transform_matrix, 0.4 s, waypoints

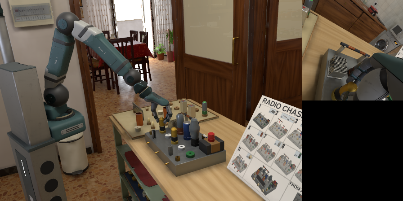R 357 -393 931, -1 0 -100, 59 -81 0, 17, tips 15 30 124, 21 62 124, 4 63 125. Base. Camera -462 -1239 1422, 64 70 -32, 72 -69 -8
matrix: 0.808 0.590 -0.009 0.357 0.590 -0.808 -0.005 -0.393 -0.010 -0.002 -1.000 0.931; gripper: 0.017; thumb: 0.015 0.030 0.124; index: 0.021 0.062 0.124; middle: 0.004 0.063 0.125
base: 0.000 0.000 0.000

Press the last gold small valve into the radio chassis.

matrix: 0.807 0.591 -0.010 0.356 0.591 -0.807 0.000 -0.394 -0.008 -0.005 -1.000 0.924; gripper: 0.002; thumb: 0.016 0.052 0.117; index: 0.020 0.050 0.121; middle: 0.004 0.054 0.121
